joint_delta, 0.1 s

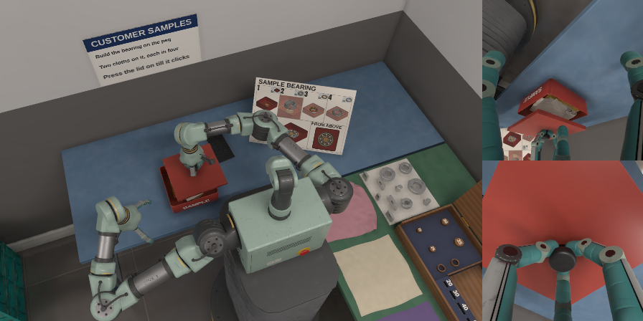R joints 90 -13 -84 75 128 -118 25, 429 175 131, -1 0 -100, -23 97 0, 10, tips 0 -14 144, 10 7 144, -11 7 144. L joints 139 111 -111 134 -124 128 59, 259 433 165, 20 -23 -95, 27 95 -17, 142, tips 0 82 147, 71 -41 147, -71 -41 147. Torso joints 314. Base. Camera -449 309 1560, 50 -19 -84, -35 -94 1

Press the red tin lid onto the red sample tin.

R478464498451466511478490t500512494i479490484m520487485 Lt500500500i499500500m501500500 B500500500
